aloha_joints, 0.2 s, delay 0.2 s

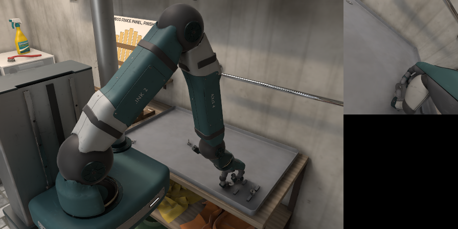R joints -71 37 130 -24 0, 198 441 4, 0 0 -100, 33 94 0, 9, tips 18 30 107, 18 63 108, 6 44 69. Torso joints 618. Base. Camera 503 -247 650, -57 68 -46, 77 64 0
[-1.234, 0.647, 2.275, -0.427, -0.002, 0.09, 0.018, 0.030, 0.107, 0.018, 0.063, 0.108, 0.006, 0.044, 0.069, 0.618, 0.000, 0.000, 0.000]

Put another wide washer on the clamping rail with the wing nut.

[-1.238, 0.499, 2.291, -0.296, 0.001, 0.05, 0.017, 0.031, 0.106, 0.019, 0.059, 0.106, 0.006, 0.044, 0.065, 0.618, 0.000, 0.000, 0.000]
